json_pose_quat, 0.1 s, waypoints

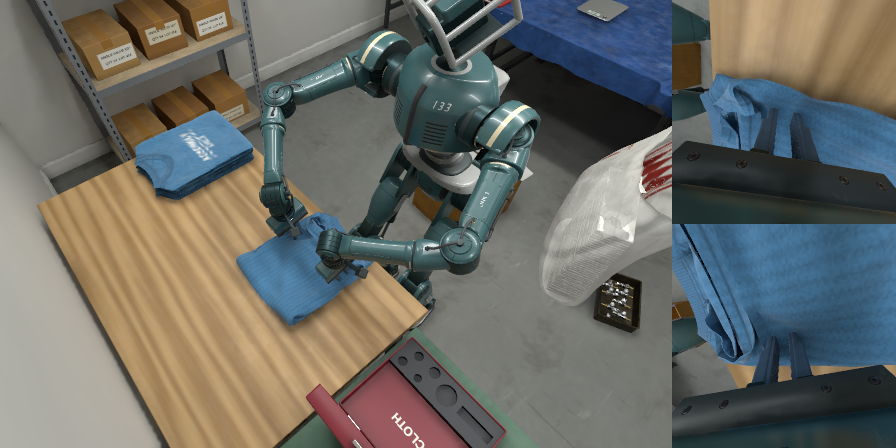R 472 -113 825, -23 5 -97, 97 0 -23, 14. L 461 84 824, -23 -5 -97, 97 1 -24, 18. Base. Camera 875 541 1871, -39 -46 -80, -76 65 0
{"right": {"position": [0.472, -0.113, 0.825], "rotation": [0.099, -0.705, -0.699, 0.064], "gripper": 0.014}, "left": {"position": [0.461, 0.084, 0.824], "rotation": [0.065, -0.697, -0.706, 0.102], "gripper": 0.018}, "base": [0.000, 0.000, 0.000]}

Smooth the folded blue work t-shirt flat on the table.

{"right": {"position": [0.468, -0.114, 0.823], "rotation": [0.083, -0.706, -0.702, 0.046], "gripper": 0.026}, "left": {"position": [0.458, 0.083, 0.822], "rotation": [0.045, -0.700, -0.708, 0.083], "gripper": 0.026}}
